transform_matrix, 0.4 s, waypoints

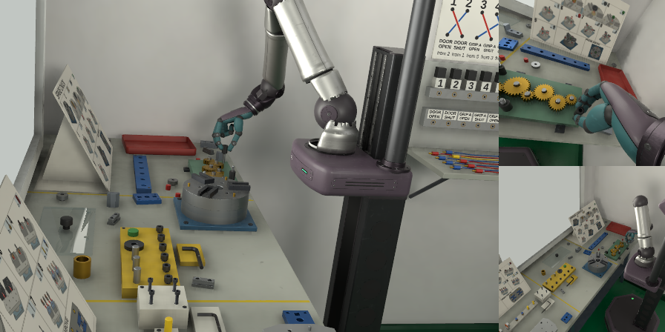R 287 -278 75, 11 26 -96, 95 -30 3, 11, tips 15 35 124, 23 61 125, 6 60 125, -10 43 56, -22 42 50. Base. Camera 741 1627 631, -26 -92 -30, -97 23 11
matrix: 0.280 0.953 0.113 0.287 0.919 -0.300 0.256 -0.278 0.278 0.033 -0.960 0.075; gripper: 0.011; thumb: 0.015 0.035 0.124; index: 0.023 0.061 0.125; middle: 0.006 0.060 0.125; ring: -0.010 0.043 0.056; little: -0.022 0.042 0.050
base: 0.000 0.000 0.000

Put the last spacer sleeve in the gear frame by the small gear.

matrix: 0.280 0.953 0.113 0.288 0.919 -0.300 0.256 -0.277 0.279 0.032 -0.960 0.075; gripper: 0.000; thumb: 0.015 0.043 0.122; index: 0.023 0.056 0.123; middle: 0.006 0.056 0.123; ring: -0.010 0.042 0.056; little: -0.021 0.042 0.050
